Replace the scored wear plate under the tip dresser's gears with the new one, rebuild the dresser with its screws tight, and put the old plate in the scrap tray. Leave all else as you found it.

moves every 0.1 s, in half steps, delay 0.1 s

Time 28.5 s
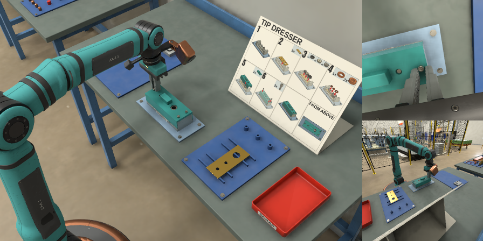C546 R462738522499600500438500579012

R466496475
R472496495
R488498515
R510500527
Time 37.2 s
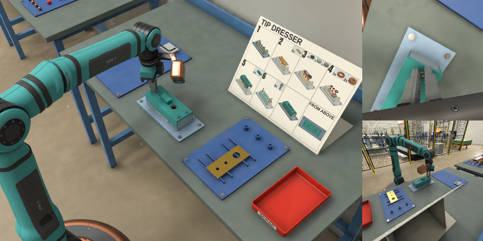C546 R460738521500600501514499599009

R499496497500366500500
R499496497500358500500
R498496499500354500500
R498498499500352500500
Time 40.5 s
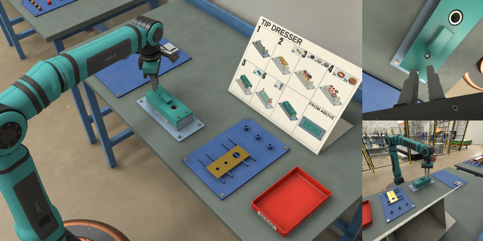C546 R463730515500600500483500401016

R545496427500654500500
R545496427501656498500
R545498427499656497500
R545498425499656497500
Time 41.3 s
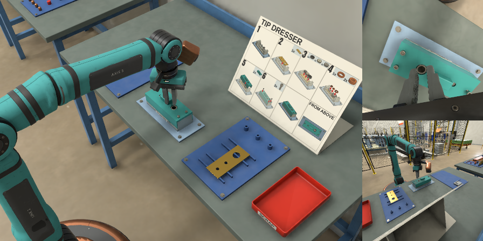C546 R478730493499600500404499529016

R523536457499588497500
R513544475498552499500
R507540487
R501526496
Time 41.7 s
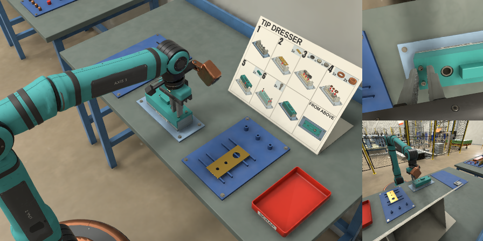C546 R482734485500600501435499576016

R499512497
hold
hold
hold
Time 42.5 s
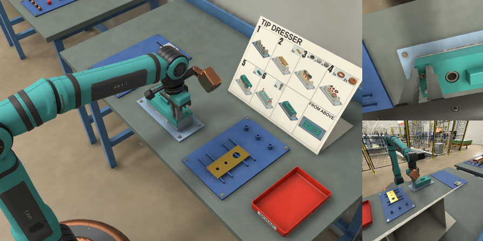C546 R481738484500600500438500578013

R520498522
R530498517
R522500499
R505498479
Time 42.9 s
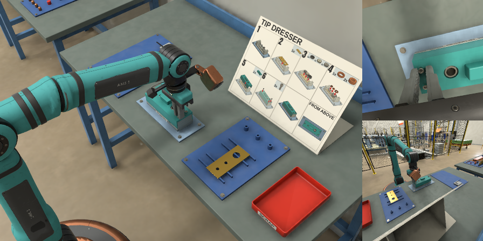C546 R484738486500600500438500579013

R481496470
R467496474
R470496489
R482498509
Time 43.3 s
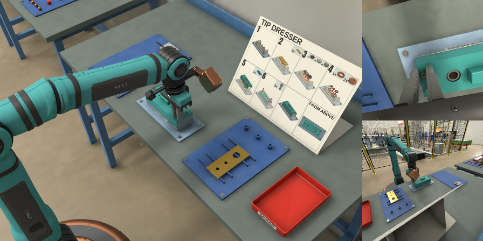C546 R482738483500600501438500578013

R506498525
R524498528
R529498514
R522498497
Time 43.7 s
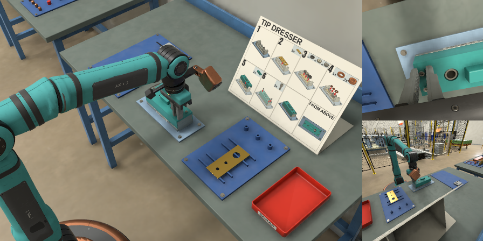C546 R483738486500600500438501579013

R502498477
R481496468
R468496476
R467496491
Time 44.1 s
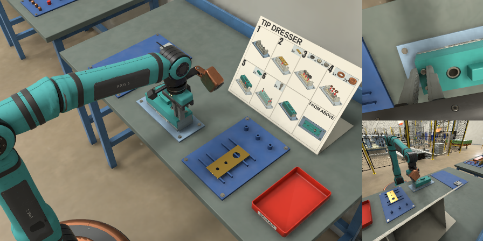C546 R483738484500600501438500578014

R485498512
R507498528
R525500526
R531500515
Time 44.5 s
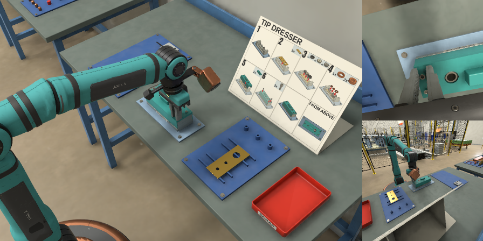C546 R482738485501600500438501579014

R519500494
R500498475502500501500
R479496469
R466496475
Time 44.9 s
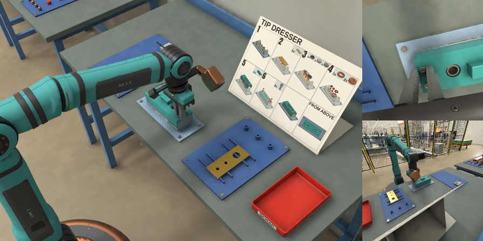C546 R484738485500600500438500578014

R472496495
R487498514
R510498527
R527498526
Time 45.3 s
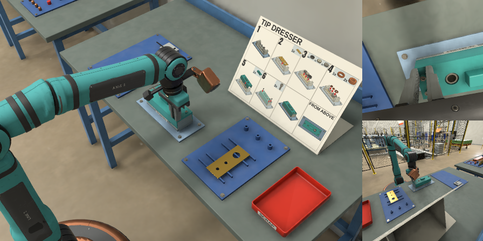C546 R481738484500600500438500579014

R528498512
R518500491
R497498473
R475498468
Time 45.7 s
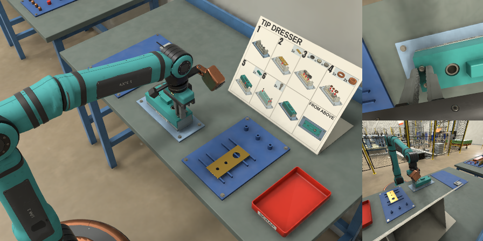C546 R485738486500600500438500579014

R467496478
R470496494
R490498516
R511498529
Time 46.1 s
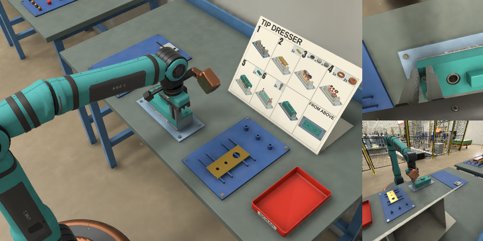C546 R480738483500600501438499579013

R528498523
R530500511
R516500491
R495498473
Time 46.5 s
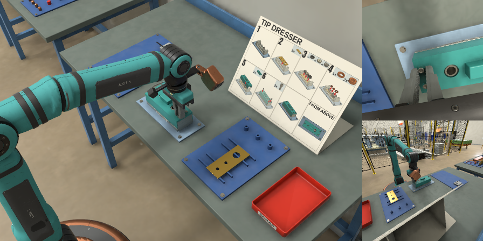C546 R484738486500600500438500579013

R474496472
R466496477
R482496492
R502498507
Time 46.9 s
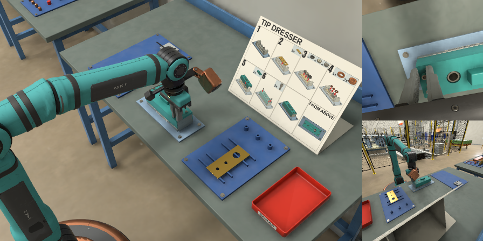C546 R481738483500600501438499578013

R512498513500500500503
hold
hold
hold
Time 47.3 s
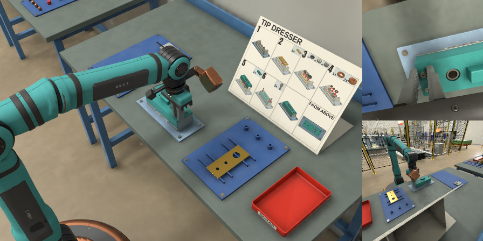C546 R483738484500600500438500579016

hold
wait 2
R498498499500476500484
R498498499500450500500
R498496499500412500500
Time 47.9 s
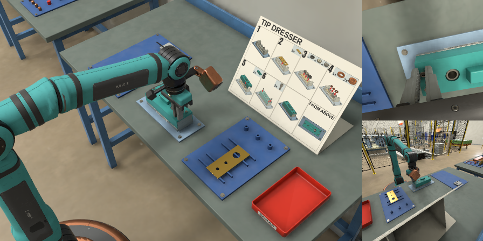C546 R483738485500600500434500575009

R498496499500384500500
R498496499501366498500
R498496499501358498500
R498496499500354500500
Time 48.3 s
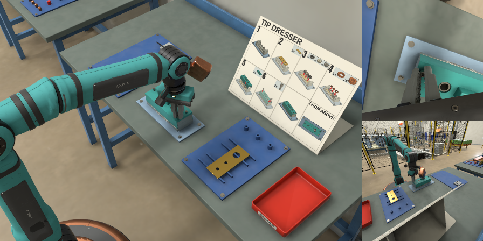C546 R483738485500600500403500523008

R498496499500354500500
R498496499500354500500
R496494499500354500500
R496494499500380500500
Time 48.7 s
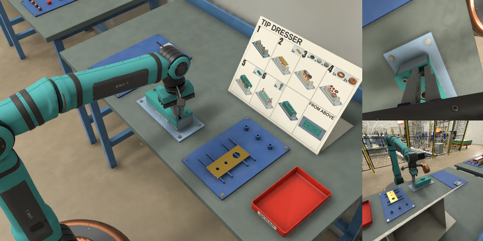C546 R483738485500600500415500447008

R496494499500424500500
hold
hold
hold
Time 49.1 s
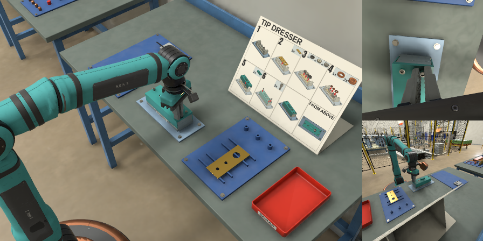C546 R483738485501600500445501416008

hold
R498498499500500500500
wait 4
R498498499500500500510
R498498499500500500507
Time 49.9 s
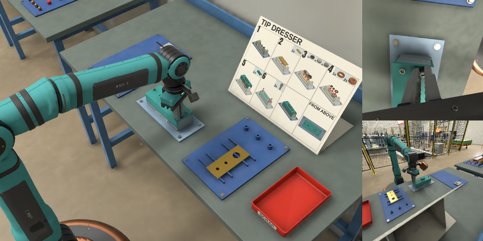C546 R483738485501600500446501416008

hold
hold
R496486499500502500500
R496464499500506500500
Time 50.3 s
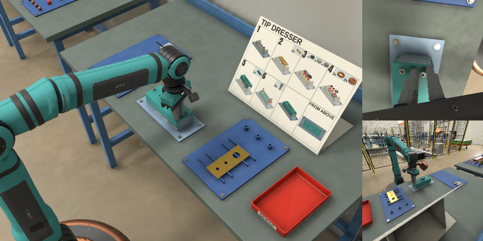C546 R483738485500600500446500416015

R499452502500528500500
R506460506500568500500
R511478510499608502500
R515492512500634500500
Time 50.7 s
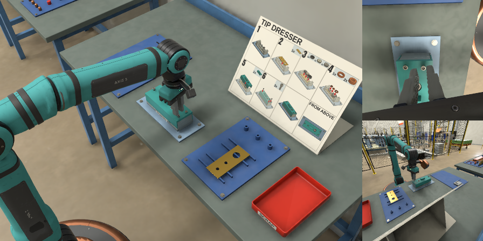C546 R483732485500600500430500428015

R517496512500646500500
R515496512500650500500
R516496514500652500503
R516498514501652498500
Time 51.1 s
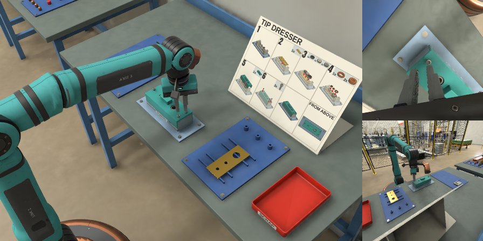C546 R486732487499600500400499499015

R516504514501642498500
R513514511501620498500
R508524507500590500503
R505534504500554500500
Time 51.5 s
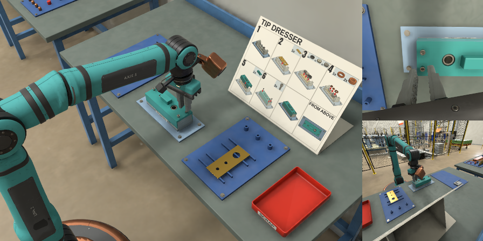C546 R489733490500600500426500567018

R502532501
hold
R498508499
hold
